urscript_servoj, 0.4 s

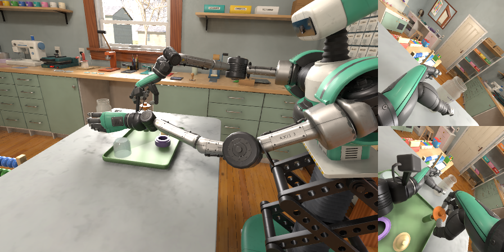R joints 102 15 -77 62 -117 68 -147, 713 -16 917, 0 0 -100, 97 25 0, 17, tips 17 24 106, 17 69 107, 6 43 74, -10 40 66, -22 39 60. L joints 67 4 -34 49 -23 -21 136, 852 56 889, 72 -68 -18, -69 -73 0, 95, tips 15 8 124, 21 -102 125, 4 -102 125, -12 -103 122, -28 -101 104. Torso joints 155. Base. Camera 379 721 1174, 18 -90 -39, -97 -22 5
servoj([1.7867, 0.2602, -1.3524, 1.0736, -2.0404, 1.1905, -2.5573]) # right
rq_move(209) # right
set_thumb([0.017, 0.024, 0.106]) # right
set_index([0.017, 0.069, 0.107]) # right
set_middle([0.006, 0.043, 0.074]) # right
set_ring([-0.010, 0.040, 0.066]) # right
set_little([-0.022, 0.039, 0.060]) # right
servoj([1.1739, 0.0654, -0.5923, 0.8478, -0.3933, -0.3616, 2.3676]) # left
rq_move(4) # left
set_thumb([0.015, 0.008, 0.124]) # left
set_index([0.021, -0.102, 0.125]) # left
set_middle([0.004, -0.102, 0.125]) # left
set_ring([-0.012, -0.103, 0.122]) # left
set_little([-0.028, -0.101, 0.104]) # left
set_torso([0.155])
set_base([0.000, 0.000, 0.0000])

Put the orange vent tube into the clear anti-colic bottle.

set_index([0.017, 0.070, 0.107]) # right
set_middle([0.006, 0.043, 0.075]) # right
set_little([-0.021, 0.039, 0.060]) # right
servoj([1.3340, -0.1232, -0.4244, 0.4413, -0.8450, -0.2025, 2.6470]) # left
rq_move(1) # left
set_thumb([0.015, 0.009, 0.124]) # left
set_ring([-0.013, -0.103, 0.122]) # left
set_little([-0.028, -0.102, 0.104]) # left
set_base([0.000, 0.000, -0.0005])
